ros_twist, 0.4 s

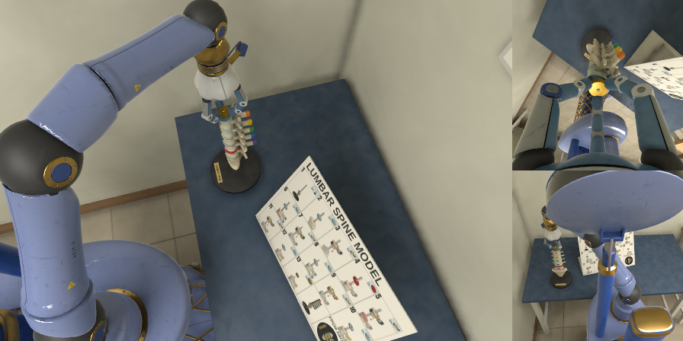R 410 380 335, 0 0 -100, 20 -98 0, 21, tips 0 -18 145, 17 11 146, -16 9 145. Base. Camera 389 -92 1001, 8 41 -91, 97 -25 -3

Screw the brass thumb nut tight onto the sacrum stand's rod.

twist: {linear: {x: 0.000, y: 0.000, z: 0.000}, angular: {x: 0.00, y: 0.00, z: -0.78}}
gripper: {position: 0.007}
thumb: {thumb_x: 0.000, thumb_y: 0.000, thumb_z: 0.000}
index: {index_x: 0.000, index_y: 0.000, index_z: 0.000}
middle: {middle_x: 0.000, middle_y: 0.000, middle_z: 0.000}
cmd_vel: {linear: {x: 0.000, y: 0.000}, angular: {z: 0.000}}
